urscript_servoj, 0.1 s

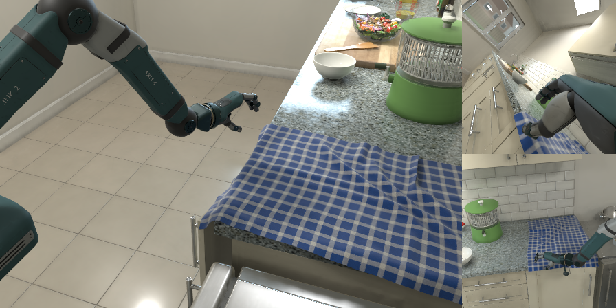R joints 29 46 102 -48 0, 688 -335 960, 59 -33 -74, 65 -36 67, 55, tips 15 13 124, 21 82 125, 4 83 125. Torso joints 631. Camera -310 -640 1523, 79 27 -55, 33 -94 1
servoj([0.5114, 0.8088, 1.7842, -0.8364, -0.0022])
rq_move(109)
set_thumb([0.015, 0.013, 0.124])
set_index([0.021, 0.082, 0.125])
set_middle([0.004, 0.083, 0.125])
set_torso([0.631])

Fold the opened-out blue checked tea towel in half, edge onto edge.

servoj([0.5035, 0.9408, 1.6830, -0.9598, -0.0030])
rq_move(103)
set_thumb([0.015, 0.011, 0.124])
set_index([0.021, 0.083, 0.125])
